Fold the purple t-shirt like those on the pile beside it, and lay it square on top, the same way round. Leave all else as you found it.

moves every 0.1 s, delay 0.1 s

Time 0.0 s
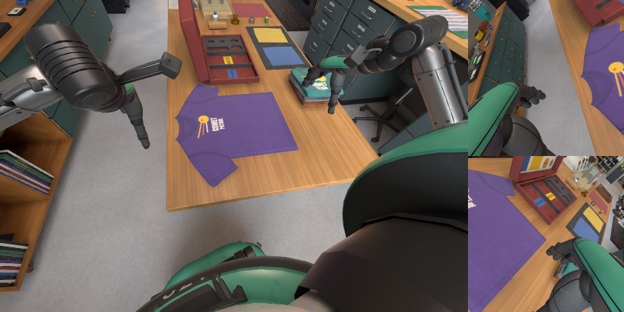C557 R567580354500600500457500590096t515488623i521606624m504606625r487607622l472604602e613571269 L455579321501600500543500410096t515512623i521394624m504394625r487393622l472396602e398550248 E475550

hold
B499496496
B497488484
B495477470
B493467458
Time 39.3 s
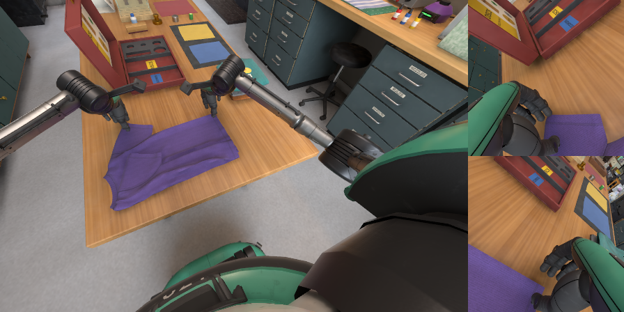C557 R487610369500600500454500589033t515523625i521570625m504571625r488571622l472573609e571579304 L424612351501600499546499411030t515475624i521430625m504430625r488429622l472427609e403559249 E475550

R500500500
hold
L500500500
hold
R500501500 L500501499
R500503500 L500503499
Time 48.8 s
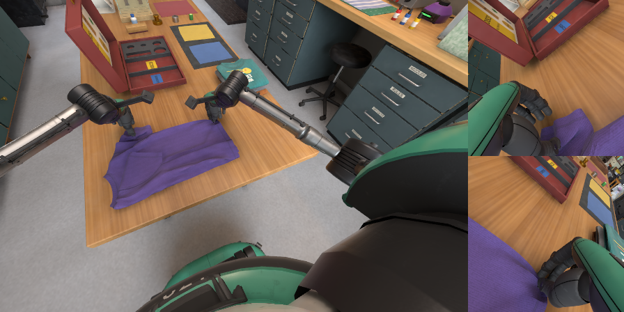C557 R490616364499600500454500589000t516546622i521558626m504554624r488550622l472552609e576581301 L428614348498600504543505410034t515478624i521428625m504428625r487428622l472426609e402561247 E475550

L500509500
L500506500
L500504500
L500504500t501498500i500502500m500502500r500502500l501502500
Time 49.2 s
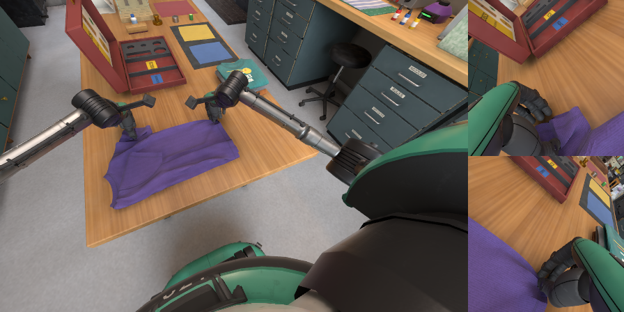C557 R490616364500600500454500589000t516546622i521558626m504554624r488550622l472552609e576581301 L428617349498600505543505410035t514478624i521428625m504428625r487427622l472426609e403562247 E475550

Lt501495500i500503500m500501500r500506500l501505500
L500504499t501498500i500502500m500502500r500502500l500502500
L501504498t501495500i500502500r500505500l500504500
Lt502482496i500509498m500505499r500504500l500504500
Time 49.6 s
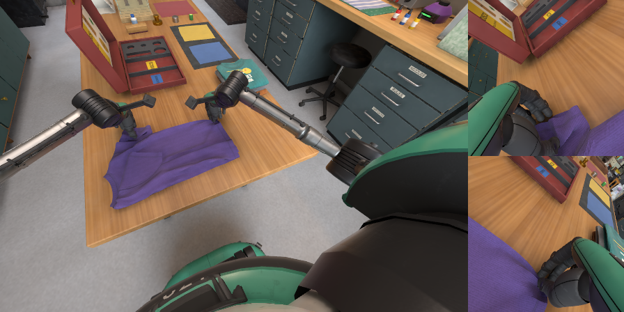C557 R490616364500600500454500589000t516546622i521558626m504554624r488550622l472552609e576581301 L428617348499600504543505410031t514476624i521431625m504430625r487431622l473429609e403563247 E475550

L500504498t504467488i499518495m500509497
L500504498t505461481i499522492m500513496r500503500l500504500
Lt504473486i499516494m500511497r500504500l500504500
L501500499t503482491r500505500l500504500
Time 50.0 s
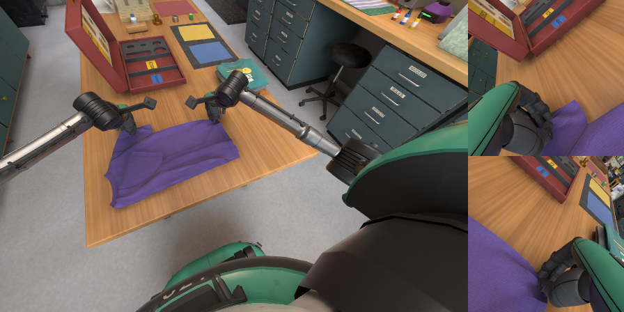C557 R490616364500600500454500589000t516546622i521558626m504554624r488550622l472552609e576581301 L428618347499600504543505410000t516453618i520440623m504440622r487436622l472434609e403563246 E475550

L501500498t503484493i500515495l500504500
Lt503485493i500516495m500504499r500504500l500504500e498497500
L500500498t503486494m500505500r500504500l500504500
L501501498t503484492i500518494m501505499l500503500
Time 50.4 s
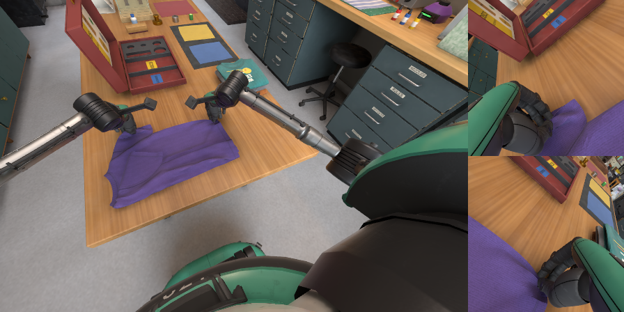C557 R490616364500600500454500589000t516546622i521558626m504554624r488550622l472552609e576581301 L429617347498600505543505410000t516453619i520440624m504442622r487441622l472439609e402563246 E475550

Lm501506499r500503500l500503500
L501501499t503481490i499520493m501506498r500503500l500503500
L501501498t502480489i498520492
Lt503476487i498522491m500507497r500502500l500502500
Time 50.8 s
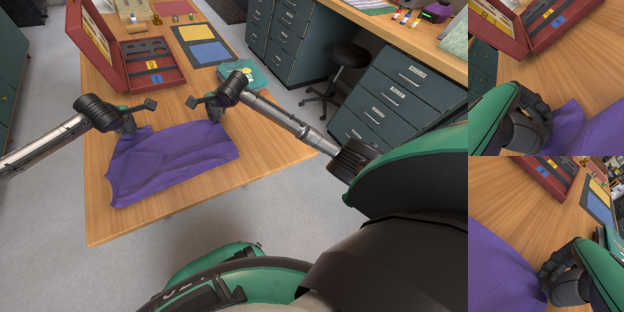C557 R490616364500600500454500589000t516546622i521558626m504554624r488550622l472552609e576581301 L429617346498600505543505410000t516453619i521440625m505445623r487445622l472443610e402562245 E475550

L500502498t504474484i499524489m500508496
L501502498t505473484i500525489m500509496r500501500l500501500
L501502498t505473483i501526489r500501500l500501500
L502502498r500502500l500501500
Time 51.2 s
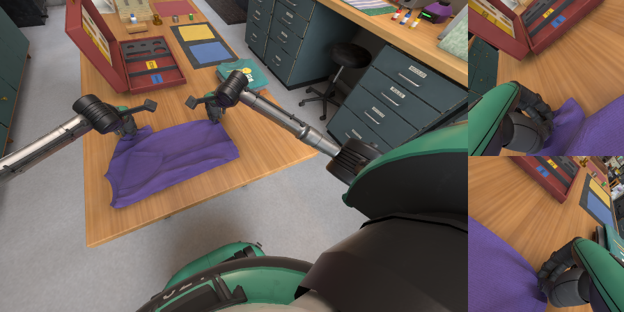C557 R490616364500600500454500589000t516546622i520558626m504554624r488550622l472552609e576581301 L429617345498600505543505410000t517451619i522440626m504446623r487447622l472445610e401562245 E475550

L501502497t504473483i498527488m501508496l500502500
L501502497
hold
Lr500501500
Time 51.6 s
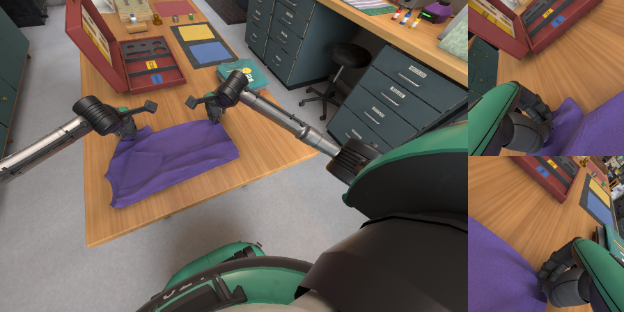C557 R490616364500600500454500589000t516546622i520558626m504554624r488550622l472552609e576581301 L430617344498600505543505410000t516451620i521440626m504446623r487448622l472447610e401563244 E475550

Lt505472483
hold
Lm501509496
Lt505472482i498528487l500501500
L500502500
R500501500 L500500500r500501500
R500500500501500500500 L500497500
R500498500 L500493501
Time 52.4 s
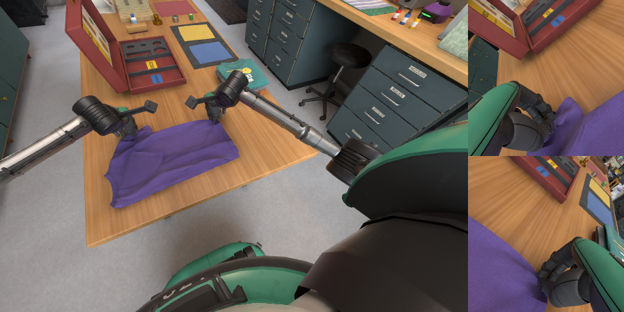C557 R490616364500600500454500589000t516546622i520558626m504554624r488550622l472552609e576581301 L430617344498600505543505410000t517451620i524440626m505446624r487449622l472448610e401562244 E475550

R500495500 L500488501i495528488m500510496
R500493499501499500500 L500485500
R500492499 L500485500t504472482m500510495
R500493499501500501500 L500486500t504470481i496528487m500510495r500501500l500501500
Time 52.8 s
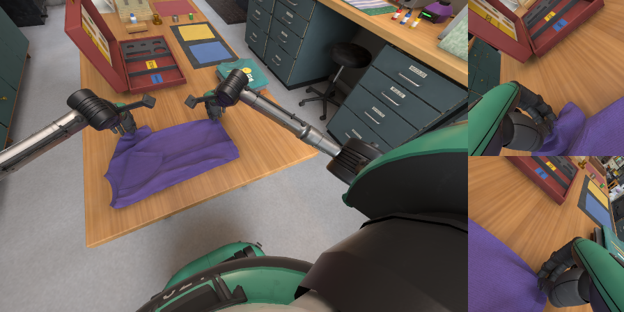C557 R490614364500600502454498589000t516546622i520558626m504553624r488550622l472552609e576581301 L430613344498600504543505410000t517451620i524442627m505447624r487450622l472448610e400561244 E475550

R500494499 L500487500
R501495498501500501500 L500488499501500501500
R501495497502500501500 L501488497i497529486l501501500
R501495497 L503489495501499500500m500511494
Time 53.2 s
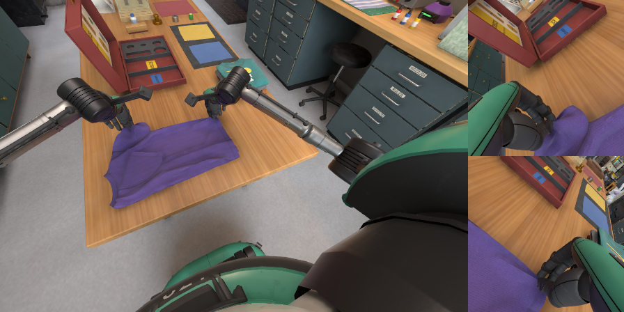C557 R490611363498600503454497589000t516546622i520558626m504553624r488550622l472552609e577581300 L430607344498600505543506410000t516451621i522441627m505447624r487451622l472449610e400559244 E475550

R501495496501500500500 L504489493501499500500
R502495496502500501500 L505490491e495495497
R503496496 L505490490501499501500r500501500
R503497495501500501500 L506492490
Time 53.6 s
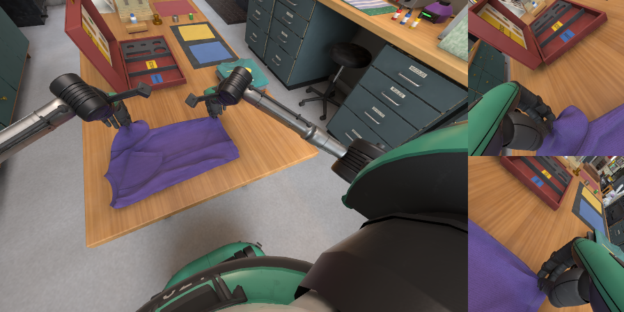C557 R491609362497600506454494589000t516546622i520558626m504553624r488550622l472552609e579581300 L431602341497600507544507411000t516451621i522441627m504447624r487451622l473450610e398558243 E475550

R502497495502500501500 L507493489501500501500
R502497494e508497498 L507494487501500501500
R503497493502500501500 L507495485502499501500
R504497492503499501500 L508495484502499501500
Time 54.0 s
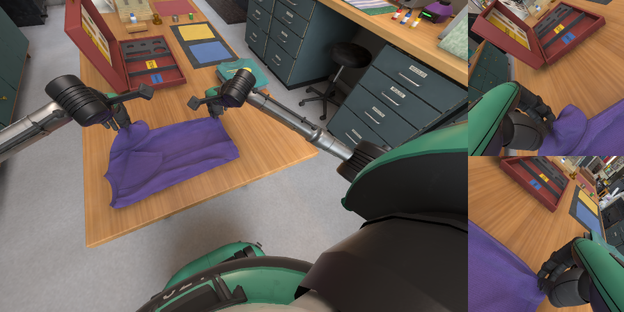C557 R492608360496600508454491589000t516546622i520558626m504553624r488550622l472552609e582580299 L434599336496600509545510411000t516451620i522441627m504447624r487452622l473450610e396557240 E475550

R504498491502499501500 L509496483502499501500
R503498494502500501500 L508497486502499501500
R502499496 L505498490
hold
